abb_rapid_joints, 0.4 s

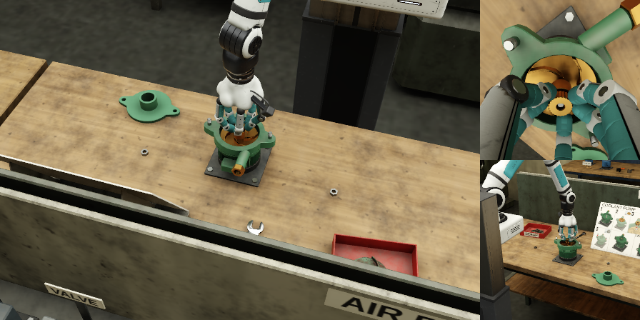R joints 25 37 116 0 26 66, 477 -193 135, 0 0 -100, 0 -100 0, 24, tips 0 -19 146, 20 0 146, 15 14 147, -8 19 148, -12 -16 145. Torso joints 830. Base. Camera 1366 54 1090, -62 -17 -76, -27 96 1
MoveAbsJ [24.9,37.5,116.5,-0.4,26.1,65.7], vmax, fine, tool0;
g_MoveTo 24.3;
Set_thumb [0.0,-19.4,146.4];
Set_index [19.9,0.2,145.9];
Set_middle [14.6,14.2,146.6];
Set_ring [-7.8,19.2,148.0];
Set_little [-12.1,-16.2,144.8];
Set_torso [830.1];
Set_base [0.0,0.0,0.0];

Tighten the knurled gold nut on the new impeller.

MoveAbsJ [26.5,34.8,116.8,-0.5,28.5,60.1], vmax, fine, tool0;
g_MoveTo 42.1;
Set_thumb [0.0,-29.4,146.2];
Set_index [28.7,-9.7,145.6];
Set_middle [19.0,23.3,146.3];
Set_ring [-16.8,25.9,146.6];
Set_little [-25.8,-14.3,146.1];
Set_base [0.1,0.0,0.0];
